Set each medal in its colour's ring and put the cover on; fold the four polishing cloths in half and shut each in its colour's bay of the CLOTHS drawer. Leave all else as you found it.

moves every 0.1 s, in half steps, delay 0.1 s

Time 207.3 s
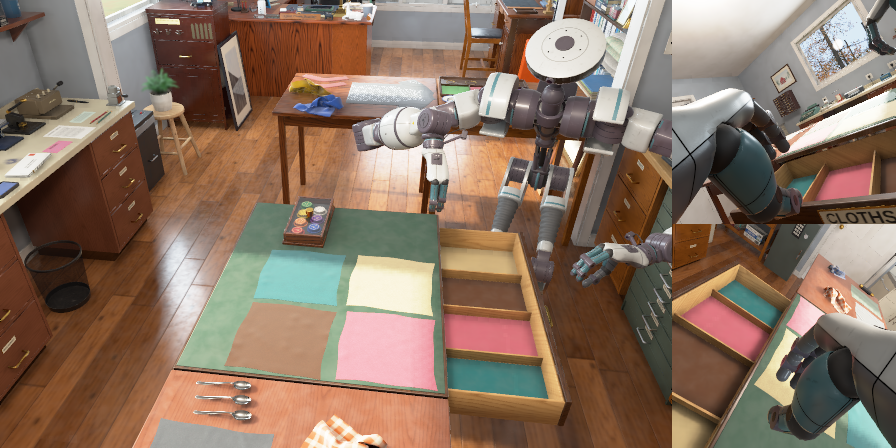C534 R579720609500600500490500401034t521531653i530585654m506585654e531713727 L677743543432571484566570529051t521477653i530407654m505406654e831692602

L500486493508488487500
L497482490509486486500e497534502
L491476484511482482500
L490476483511480479500
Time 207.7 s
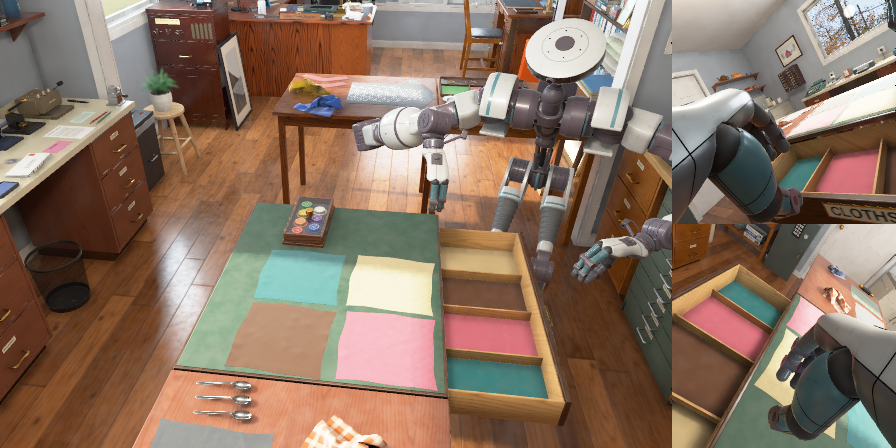C534 R579720609500600500490500401034t521531653i530585654m506585654e531714727 L677740542442579483570560540051t521477653i530407654m505406654e831698603

L488474484511478479500
L489478486511478479500
L489476486511478479500
L489474486513480478500
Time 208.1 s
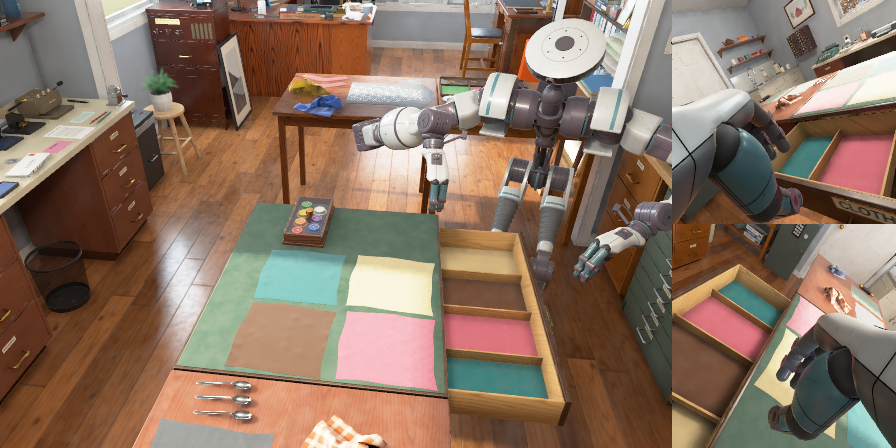C534 R579720609500600500490500401034t521531653i530585654m506585654e531714727 L675736539457589483570544556051t521477653i530407654m505406654e826700599

L488474487513480478500
L488476487513480478500
L488478484513478478500
L488478484511480479500
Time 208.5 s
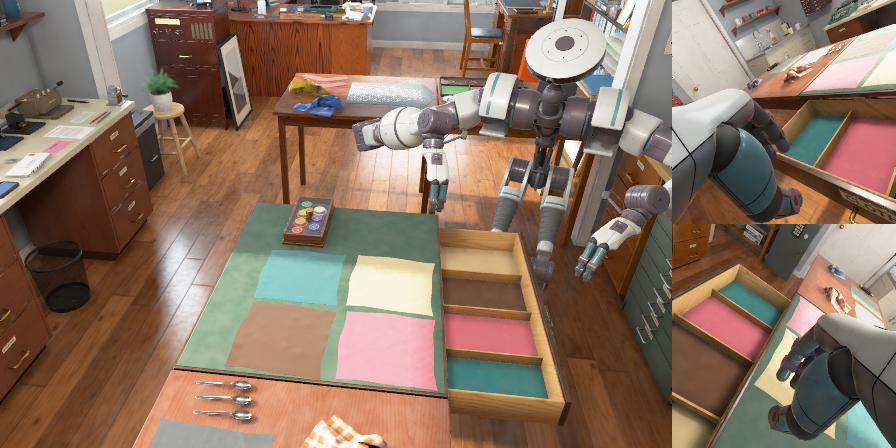C534 R579720609500600500490501401034t521531653i530585654m506585654e531714727 L674731536474596487567527569051t521477653i530407654m505406654e817700590

L490480487511482479500
L493482488511484482500
L494484489508486484500
L496486491508488487500
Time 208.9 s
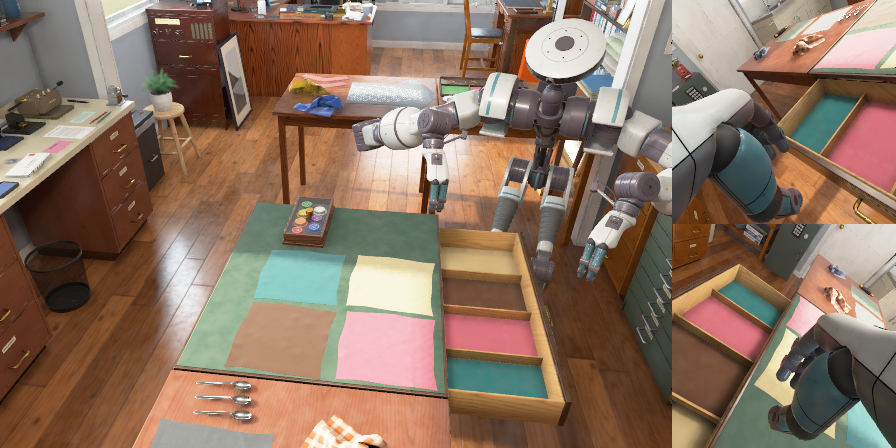C534 R579720609500600501490501401034t521531653i530585654m506585654e531714727 L672727533489599494559512580051t521477653i530407654m505406654e806698582

L497490492506490488500
L497492492504492492500
L496496495502494493500
hold
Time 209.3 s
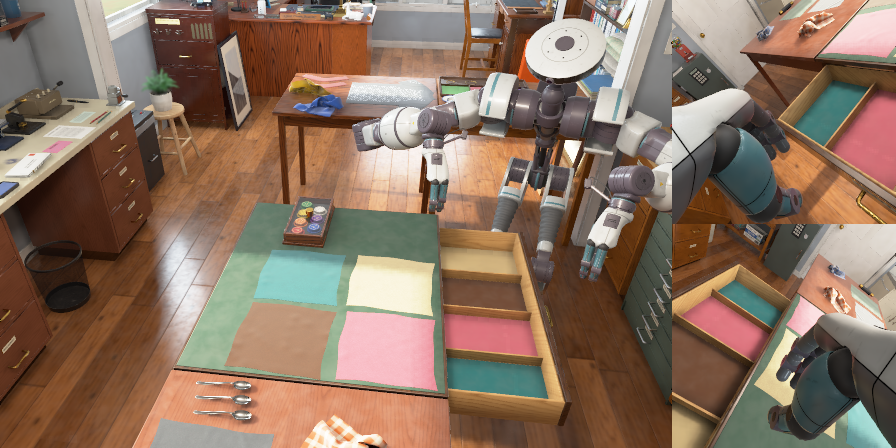C534 R579720609500600500490500401034t521531653i530585654m506585654e531714727 L672725532497600498553504584051t521477653i530407654m505406654e799696578

hold
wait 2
B500499500
B500497501
L500500500 B501495502
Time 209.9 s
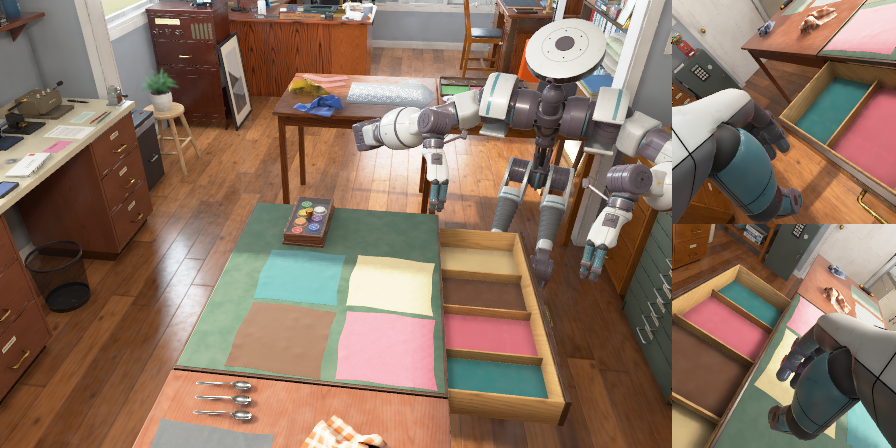C534 R579720609500600500490500401034t521531653i530585654m506585654e531714727 L672725531499600498552502585051t521477653i530407654m505406654e797696577

B502492503
B503489503
B503487504
B503485505
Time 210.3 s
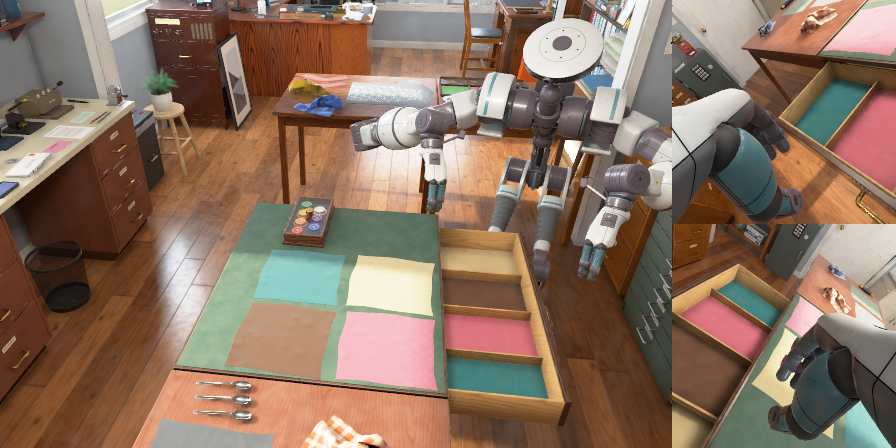C534 R577720609500600500491500400034t521531653i530585654m506585654e528714726 L670725532499600498552502585051t521477653i530407654m505406654e796696579

B504482506
B504479507
B505477507
B505475508
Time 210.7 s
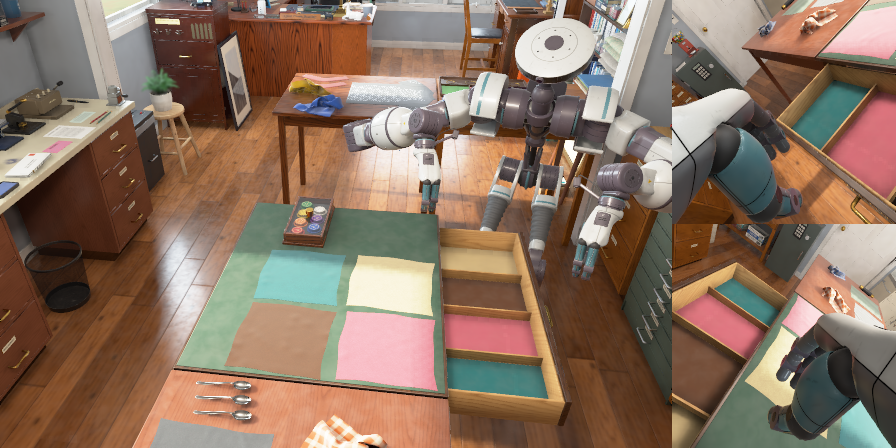C534 R572720609500600500492500400034t521531653i530585654m506585654e521714725 L667724533499600498550502586051t521477653i530407654m505406654e791696582

B506473509
B506471510
B507469510
B507467510
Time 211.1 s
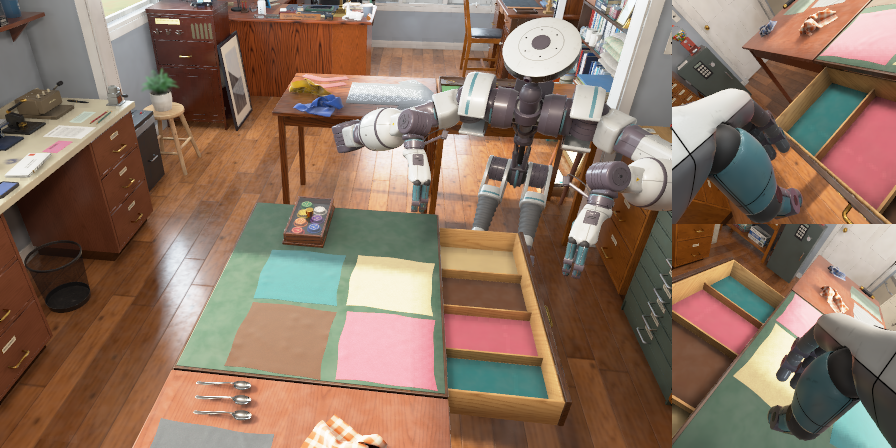C534 R564720608500600500495500400034t521531653i530585654m506585654e510714723 L660725535499600498548502588051t521477653i530407654m505406654e783696587

B508466511
B508465512
B508463512
B508462512
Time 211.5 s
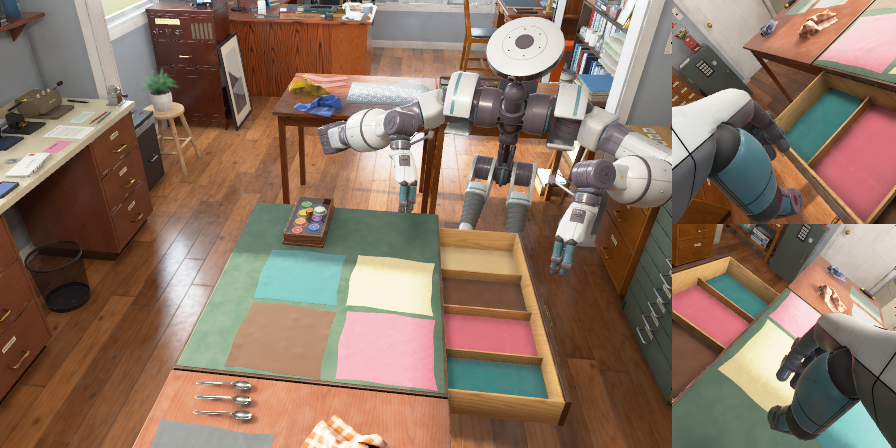C534 R553720607500600500498500400034t521531653i530585654m506585654e496714720 L652724537499600498545502589051t521477653i530407654m505406654e774696593

B509461513
B509460513
B509459513
B509459513
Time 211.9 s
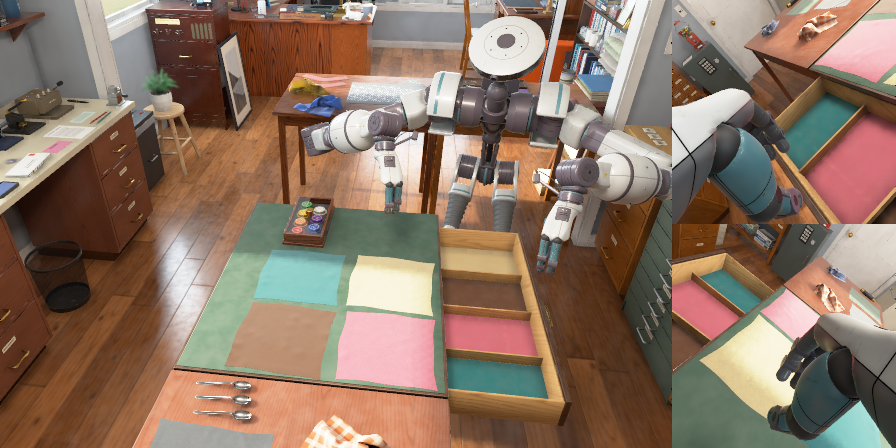C534 R541720605500600500502500400034t521531653i530585654m506585654e480714716 L643724539499600498542502591051t521477653i530407654m505406654e762696599

B510459514
B510458514
B509458513
B509459513
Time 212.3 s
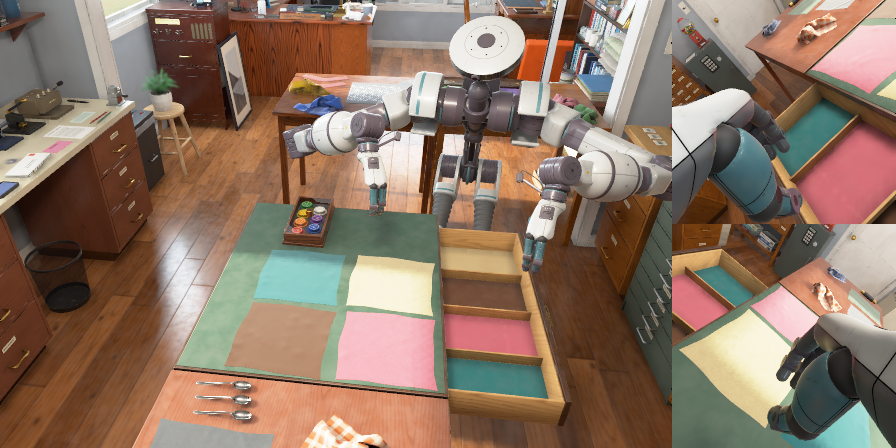C534 R529720603500600500506500400034t521531653i530585654m506585654e463714711 L633724540499600498538502592051t521477653i530407654m505406654e750696606

B509459513
B509460513
B509460513
B509461513
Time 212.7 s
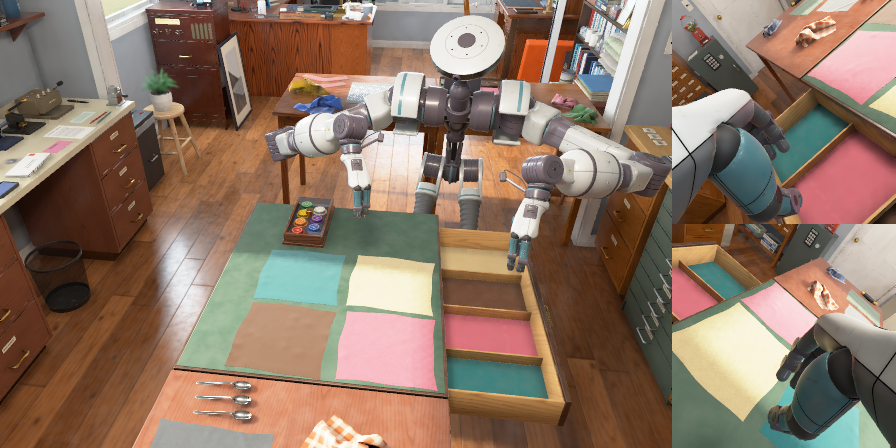C534 R517720600500600500509500400034t521531653i530585654m506585654e447714706 L623724542499600498535502594051t521477653i530407654m505406654e737696611

B508462512
B508464512
B508465511
B507466511
